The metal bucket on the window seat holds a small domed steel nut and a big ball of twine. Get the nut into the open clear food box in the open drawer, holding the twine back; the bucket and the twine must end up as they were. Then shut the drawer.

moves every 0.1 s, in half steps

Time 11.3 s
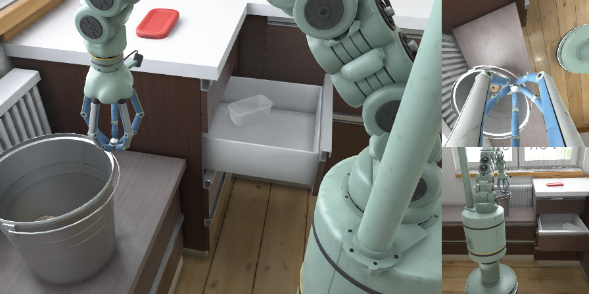C540 R447641426490599507509507401018t500485690i514495691m509513690r490513691l485495691e497539405

R586512541494538498500i475507489m483481489r515476487l528510486
R584516541495536496500i475507489m483481489r515476487l528510487
R586516541495536496500i475507489m483481489r515476487l527510487
R581520544497538497500i475507489m483481489r515476487l528510487
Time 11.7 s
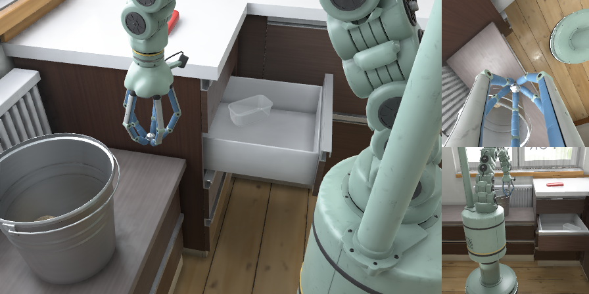C540 R465644434492600505482503402018t500485690i514495691m509513690r490513691l485495691e508535413

R583526545497538497500i475507489m483481489r515476487l528510486
R579524545497538497500i475507489m483481489r515476487l528510486
R578528547495538496500i475507489m483481489r515476487l528510487
R575530549495538496500i475507489m483481489r515476487l527510487
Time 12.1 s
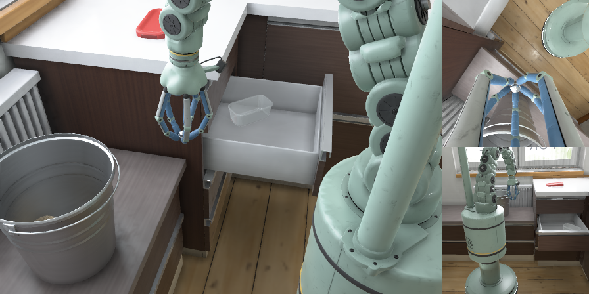C540 R482650444495600503456501410018t500485690i514495691m509513690r490513691l485495691e517535421

R574534553497538497500i476507489m483481489r515476487l528510487
R569534555497538497500i476507489m483481489r515476487l528510486
R568534559497538497500i476507489m483481489r515475487l528510486
R566536561497538495500i476507489m483481489r515475487l528510486
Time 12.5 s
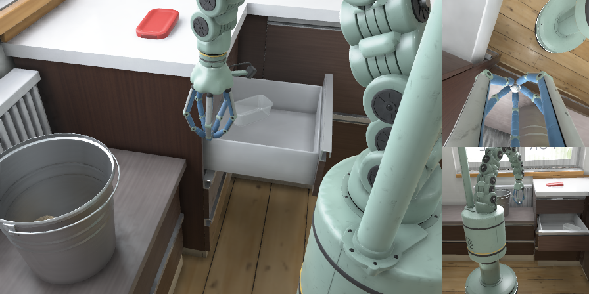C540 R496657456497600501432499426018t500485690i514495691m509513690r490513691l485495691e524538432

R563538562499538496500i476507489m483481489r515475487l528510487
R558540567499536498500i476507489m483481489r515475487l528510487
R557538570499536498500i476507489m483481489r515475487l528510487
R552540573501538496500i476507490m483481489r515475487l528510487
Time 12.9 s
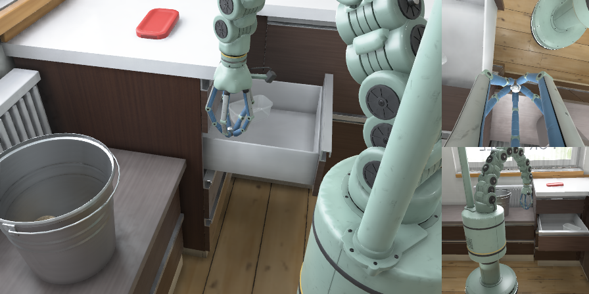C540 R509666470499600499415499447018t500485690i514495691m509513690r490513691l485495691e530545445

R549540576503538497500i476507490m483481490r515475487l528510487
R544540579506538500500i476507490m483481490r514475487l528510487
R541542581508538502500i476507489m483481489r514475487l528510486
R536538583512536503500i476507490m482481489r514475487l528510487
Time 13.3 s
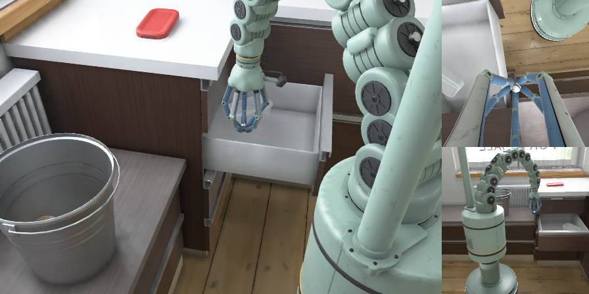C540 R518674487499600502404500473018t500485690i514495691m509513691r490513691l485495691e535553457

R533538587515534504500i476507490m482481489r514475487l528510487
R530540584517534505500i476507490m482481489r514475487l528510487
R526536584519534506500i476507489m482481489r514475487l528510487
R521534587523532509500i476507489m482481489r514475487l528510487
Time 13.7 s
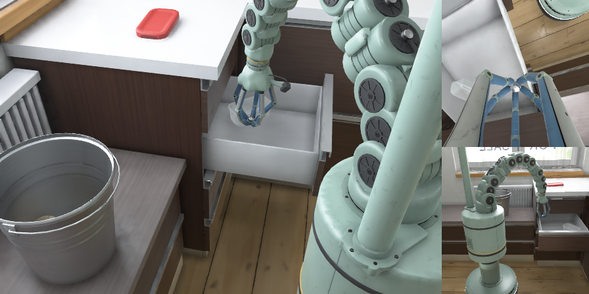C540 R524683506497599513400498497018t500485690i514495691m509513691r490513691l485495691e539562466

R517534586522532510500i476507489m482481489r514475487l528510487
R514532587524530511500i476507489m482481489r514475487l528510487
R513534587524530511500i476507489m482481489r514475487l528510487
R510532588525528513500i476507489m482481489r514475487l528510487
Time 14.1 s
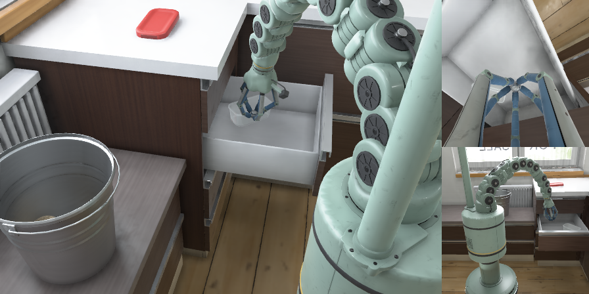C540 R528690525495596528402489519018t500485690i514495691m509513691r490513691l485495691e542571472

R506528593525528515500t499518493i476507490m482481489r514475487l528510487
R506530595525528515500t499518493i476506490m482481489r514475487l528510487
R503530597524528517500i476506490m482481489r514475487l528510487
R503530599526526520500t499518492i476506489m482482489r514475487l528510487
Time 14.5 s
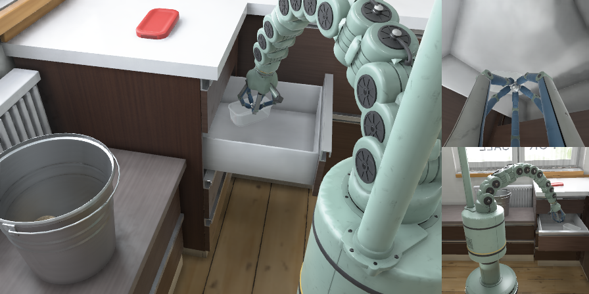C540 R529696547492590544410474535018t500485691i514495691m509513691r491513691l485495691e545584479

R500526602526524520500t499518492i476506489m482482489r514475487l528511487
R500526602524524519500t499518492i476506489m482482489r514474487l528511487
R501526604523524521500t499518492i476506489m482482489r514474487l528510487
R504522595520520518500t499518492i476506489m482482489r514474486l528510486
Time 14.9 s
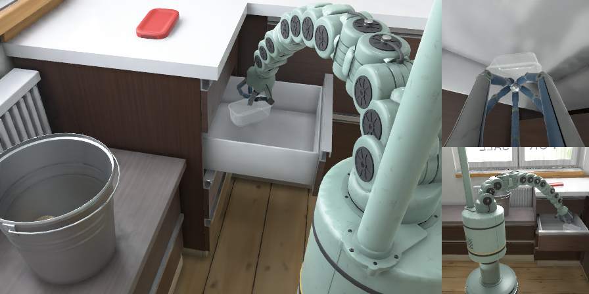C540 R529702569489581557422457546018t500485691i514495691m509513691r491513691l485495691e548601485

R505518578516516515500t499518492i476506489m482482489r514474486l528510486
R498508551514510510500t499518492i476506489m482482489r514474487l528510487
R499502525t499518492i476506489m482482489r514475487l528510487
Rt499518492i476506489m482482489r514474487l528510487
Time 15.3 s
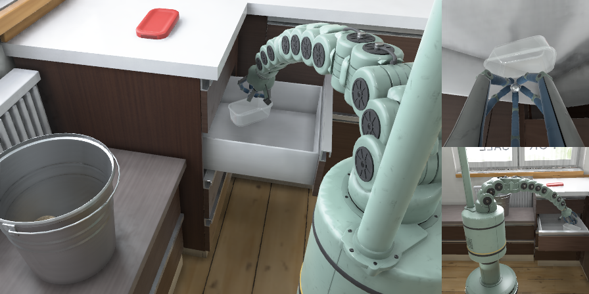C540 R530703578488577562428450548018t500485691i514495691m509513691r491513691l485495691e550612487

Rt499518492i476506489m482482489r514474487l528510487
Rt499518492i476506489m482482489r514474487l528510487
Rt499518492i476506489m482482489r514474486l528510486
Rt499518492i476506489m482482489r514474486l528510486
R494506498498502499500t499518492i476506489m482482489r514474487l527510487
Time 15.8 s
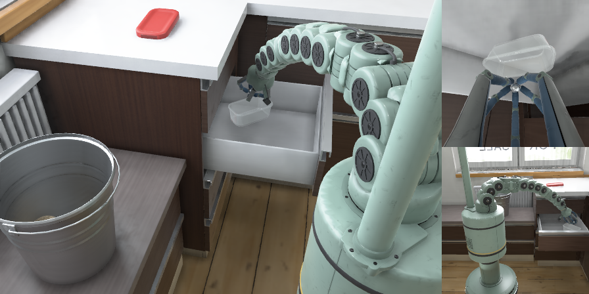C540 R529703578488577563427450547018t500485691i514495691m509513691r491513691l485495691e550612487

R490514493495504494500t499518492i476506489m482482489r514474487l527510487
R486522490494504492500t499518492i476506489m482482489r514474486l528510486
R487528488495506490500t499518492i476506489m482482489r514474486l528511486
R489532488496504493500t499518492i476506489m482482489r514474487l528510487
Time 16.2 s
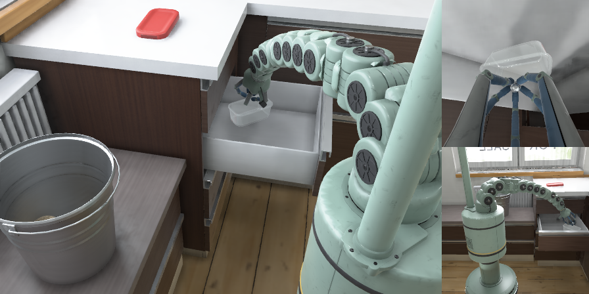C540 R527707576493580560427455551018t500485691i514495691m509513691r491513690l485495691e544616486

R491528493499502496500t499518492i476506489m482482489r514474487l527510487
R497522495t499518492i476506490m482482489r514474487l527510487
R495518496t499518492i476506489m482482489r514474486l528510486
R499510498t499518492i476506489m482482489r514474486l528511486
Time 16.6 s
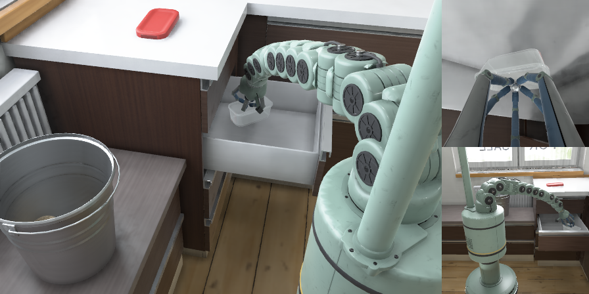C540 R526712575495580560426457552018t500485691i514495691m509513691r491513691l485495691e542622484

Rt499518492i476506490m482482489r514474487l528510487
Rt499518492i476506490m482482489r514474487l527510487
R500502500t499518492i476506490m482482489r514474487l527510487
R500502500t499518492i476506489m482482489r514474486l528510486
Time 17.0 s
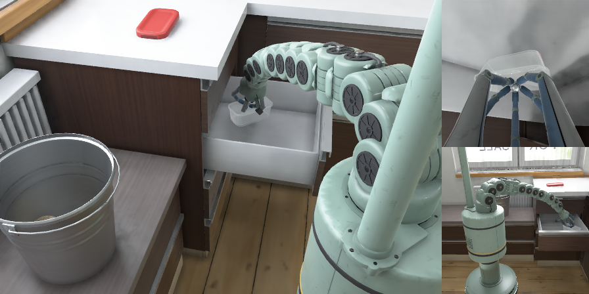C540 R526713574495580560426456552018t500485691i514495691m509513691r491513691l485495691e542622484

Rt499513495i483504493m487487493r510481491l520508491
Rt500504498i495501498m496496498r503494498l506502498
Rt500499500i501500500m500501500r500501500l499500500
Rt500499500i501500500m501501500r499501500l499500500
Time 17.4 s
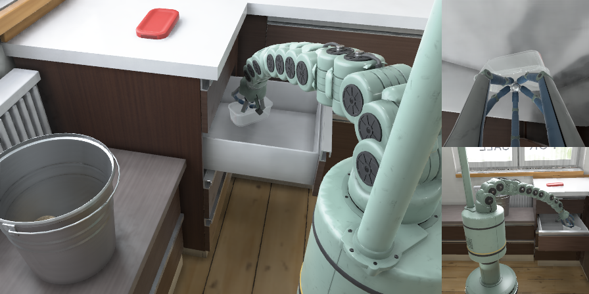C540 R526713574495580560426456552022t500483691i516495692m510514691r489515691l483494691e542623484

Rt500499500i501500500m501501500r499501500l499500500
Rt500498500i502499500m501501500r499501500l498499500
Rt500498500m501502500r499501500
Ri502499500m501501500
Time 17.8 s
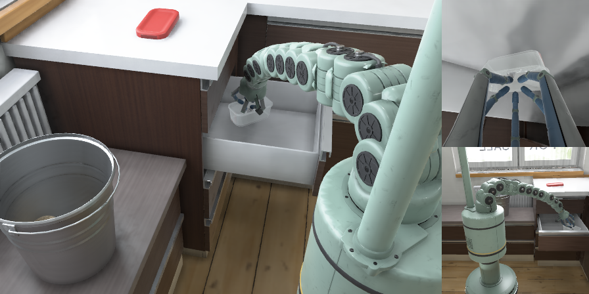C540 R526713574495580560426456552026t500481691i518494692m512516691r488516691l481494691e542622484

Rt500498500i502499500m501501500l499500500
Rr499501500
Rl499500500
Ri501500500
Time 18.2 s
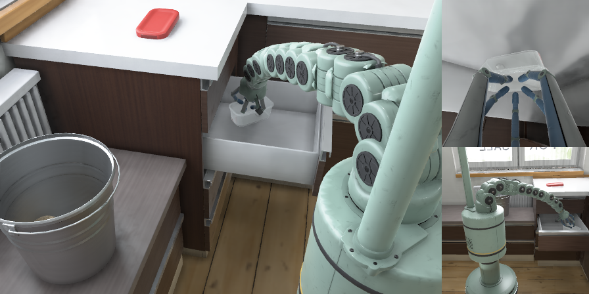C540 R526713574495580560426456552029t500479691i520494692m512517691r488517691l480494692e542622484

hold
Rm501501500
Rt500499500
hold
R504490501
R508472500
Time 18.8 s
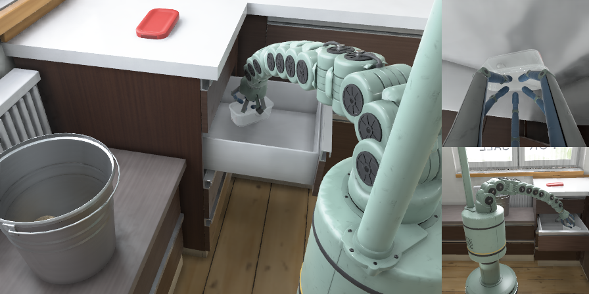C540 R526712575495580560426456552030t500478691i520493692m513518691r488517691l480493692e542622484

R511458499
R511454499
R525458493498500499500
R545456480496498499500
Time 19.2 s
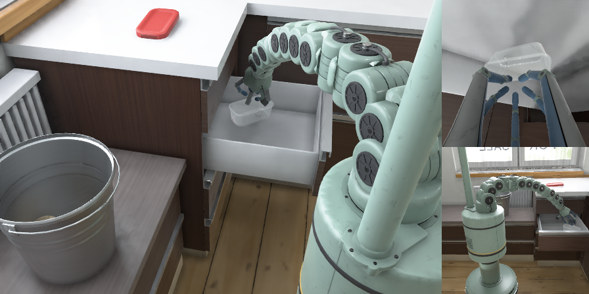C540 R531702573495580560426456551030t500478691i520493692m513518691r488517691l480493692e544610485

R562454464494496498500
R570446458492492500500
R578444454487492501500
R586446454483492501500
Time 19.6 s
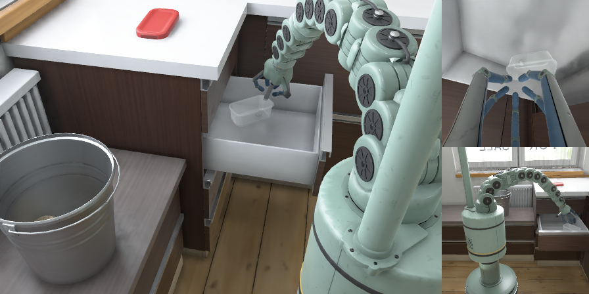C540 R545692564492583556424459550031t500478691i520493692m513518691r488517691l480493692e556591484

R586448454480490503500
R586450456479488507500
R582452455479488507500
R583458451479488507500
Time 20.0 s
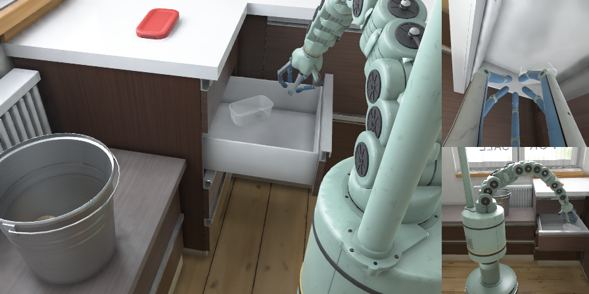C540 R563682553486589544421463549031t500478691i520493692m513518691r488517691l480493692e573576482

R585464450482488505500
R590466453488490505500
R592478449492490506500
R595488450496488507500
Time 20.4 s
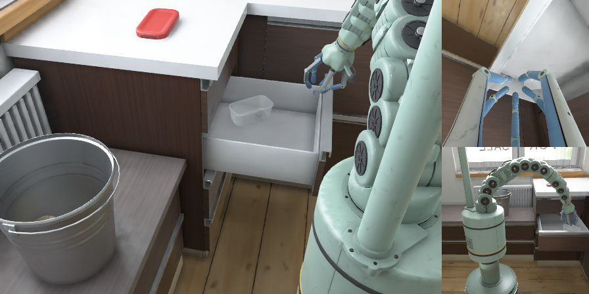C540 R581676542479590537419462546031t500478691i520493692m513518691r488517691l480493692e592568477

R598500449496486513500
R596516448494484519500
R589538453495482526500
R579556458498482529500
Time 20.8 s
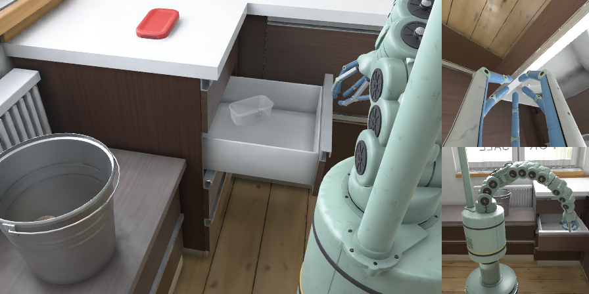C540 R599681531461587531421451537031t500478691i520493692m513518691r488517691l480493692e615574471

R559576461497482530500
R538588469499484531500e567630513
R511588476501486527500e555622512
R495578482502490521500e532604505
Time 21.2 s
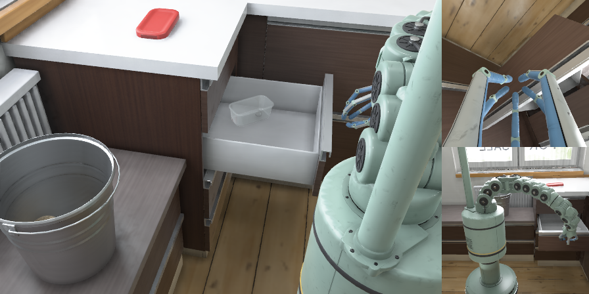C540 R604697525441577525429436529031t500478691i520493692m513518691r488517691l480493692e629600472

R486550490503494511500
R495522496
hold
hold
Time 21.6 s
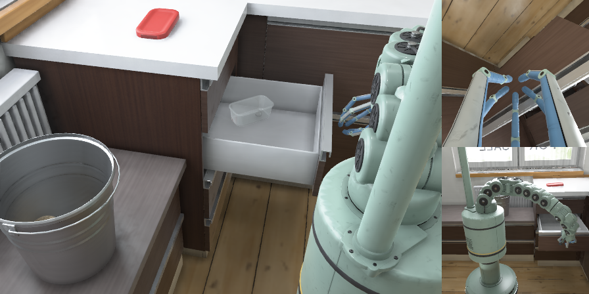C540 R603702524438574525431433527031t500478691i520493692m513518691r488517691l480493692e630609472

hold
R487508502t500503500i496501500m498498500r502498500l503501500
R476516505t500504500i495502500m497496500r503496500l505502500
R465518507t500504500i495502500
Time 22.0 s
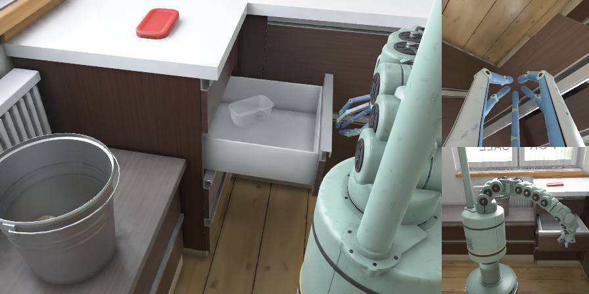C540 R599704525438574525431433527023t500482691i516495692m511515691r490514691l483495692e628609473

R460514507t500504500i495502500m497496500r503496500l505502500
R457508511t500504500i495502500m497496500r503496500l505502500
R455502512t500504500i495502500r503496500l505502500
R442500513t500504500i495502500m499499501r503496500l505502500
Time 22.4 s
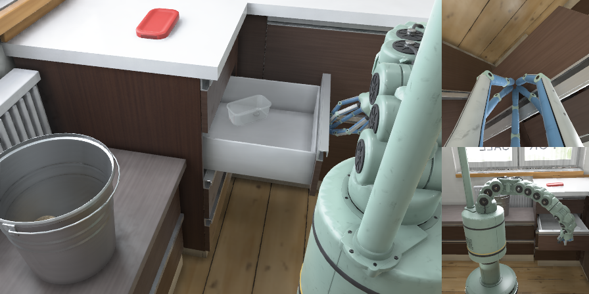C540 R590705527438574525431433527009t500487691i510497692m504506690r493509691l490497692e624609475

R429500515t500504500i495502500m500500502r503496500l505502500
R416500517498500499500t500504500i494502499m500499502r503496500l505502500
R407498519t500504500i493502499m499498501r503495500l506502500
R403500520t500505500m498497501r504494499
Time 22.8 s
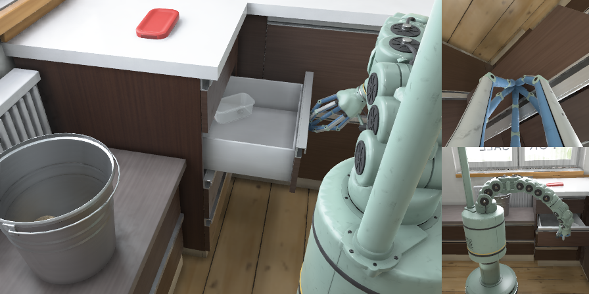C540 R573705530438574525431433527003t500491692i508497693m503504691r494508693l493498693e614606479

R398500521t500505500
R398500523t500507499r504494498
R400498523t500507497i487504495m495494496r507490495l511504495
R398498521t500517492i473509487m487482489r516478487l525508487
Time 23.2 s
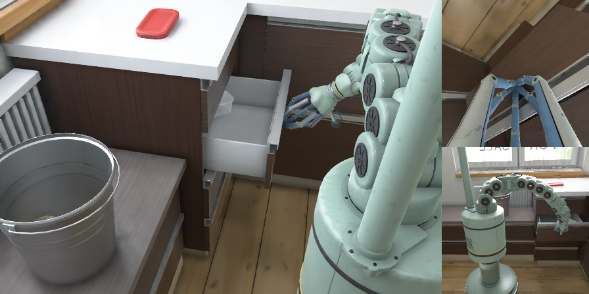C540 R553705534438574524431433527000t500492692i508497694m501502692r495507693l493498693e600605483

R398498521t500528485i459513476m478470478r525465476l540513476
R398498521t500535480i451516467m473463470r530459468l548516468
R398498521i451516467l547515468
R398498521m474464470
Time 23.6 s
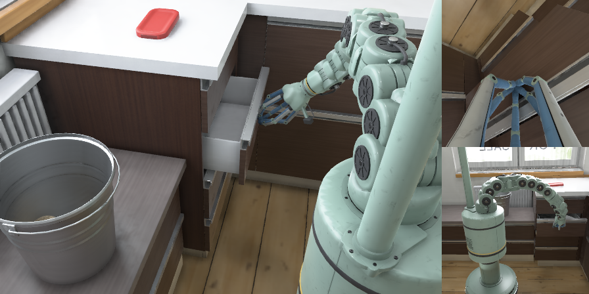C540 R533705538438574524431433528000t500494691i506498693m501501691r496505692l495498693e585606486

R401498519l547515468
R410498518
R425498516
R440498512
